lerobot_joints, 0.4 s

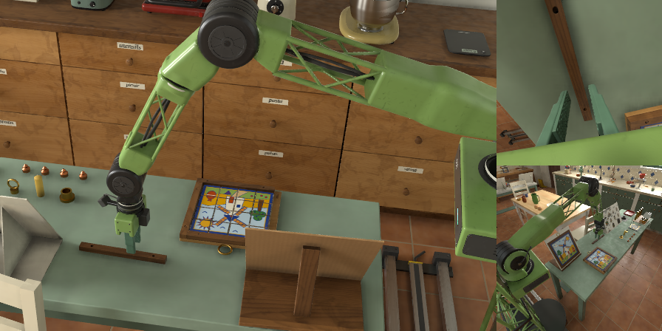R joints -9 70 85 0 26 5, 950 133 35, -1 0 -100, 6 -100 0, 32. Torso joints 902. Base. Camera 410 1330 1262, 16 -79 -59, -97 -24 5
{"j1.pos": -8.6, "j2.pos": 70.1, "j3.pos": 84.7, "j4.pos": -0.5, "j5.pos": 25.6, "j6.pos": 5.4, "grip.pos": 31, "t1.pos": 902.2, "forward.pos": 0.0, "left.pos": 0.0, "turn_left.pos": 0.0}

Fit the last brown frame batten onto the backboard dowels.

{"j1.pos": -8.7, "j2.pos": 71.5, "j3.pos": 83.8, "j4.pos": -0.5, "j5.pos": 25.2, "j6.pos": 5.4, "grip.pos": 31, "t1.pos": 902.1, "forward.pos": 0.0, "left.pos": 0.0, "turn_left.pos": 0.0}
